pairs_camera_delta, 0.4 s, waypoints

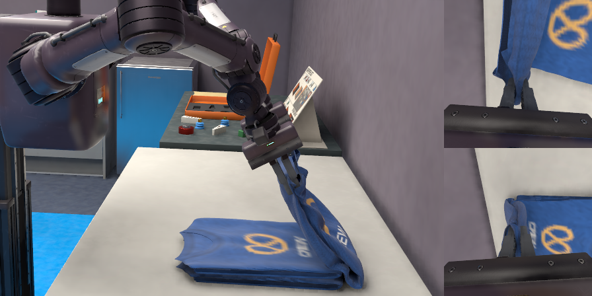R 142 78 1201, 45 86 22, -89 43 12, 7. L 145 21 1419, 45 87 22, -89 43 12, 10. Base. Camera 1387, 4 -97 -26

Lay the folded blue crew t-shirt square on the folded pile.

R: position x=-6 y=+5 z=+2 rotation rx=+0.0 ry=+0.1 rz=-0.6 grip=-3 | L: position x=-5 y=+6 z=+2 rotation rx=+0.0 ry=+0.2 rz=-0.7 grip=-4 | base forward=+0 left=+0 turn_left=+0.0
